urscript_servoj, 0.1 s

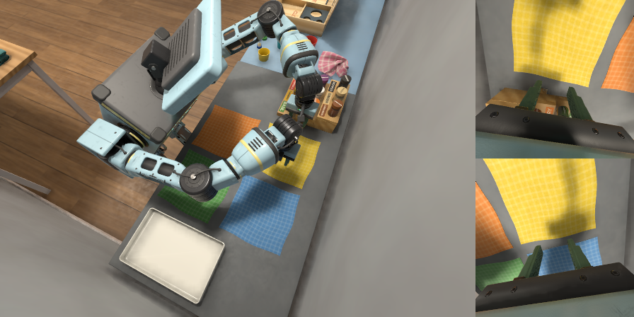R joints 130 -1 -84 64 94 -98 -27, 561 46 123, 0 0 -100, 100 4 0, 49. L joints -25 142 57 93 115 -79 -43, 552 241 122, 0 0 -100, -100 -4 0, 50. Torso joints 328. Base. Camera 647 -358 927, -25 37 -89, 87 49 -4
servoj([2.2609, -0.0141, -1.4699, 1.1115, 1.6402, -1.7130, -0.4693]) # right
rq_move(141) # right
servoj([-0.4340, 2.4768, 1.0034, 1.6241, 2.0088, -1.3772, -0.7447]) # left
rq_move(139) # left
set_torso([0.328])
set_base([0.000, 0.000, 0.0000])

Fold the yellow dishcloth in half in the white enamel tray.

servoj([2.2561, -0.0117, -1.4714, 1.1176, 1.6371, -1.7093, -0.4664]) # right
servoj([-0.4376, 2.4763, 1.0012, 1.6265, 2.0053, -1.3717, -0.7432]) # left
